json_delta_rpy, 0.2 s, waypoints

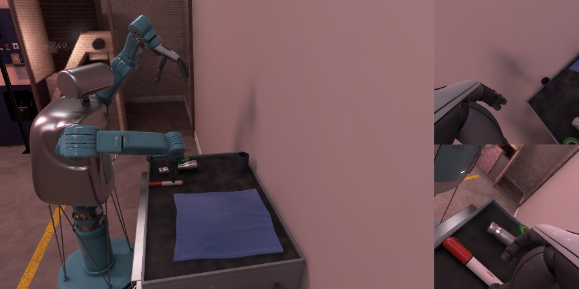R 445 -286 44, 0 2 -100, 7 100 2, 37, tips 15 23 124, 21 74 125, 4 75 125. L 467 -76 385, 0 0 -100, -100 0 0, 96, tips 15 12 123, 21 -106 124, 4 -106 125. Camera 434 -1268 662, 17 88 -44, 98 -18 1

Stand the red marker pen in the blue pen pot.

{"right": {"position": {"x": 0.8, "y": -0.5, "z": -4.4}, "grip": 0.30, "thumb": {"thumb_x": 0.5, "thumb_y": 8.4, "thumb_z": -1.4}, "index": {"index_x": 0.0, "index_y": -5.2, "index_z": -0.5}, "middle": {"middle_x": 0.0, "middle_y": -3.3, "middle_z": -0.5}}}
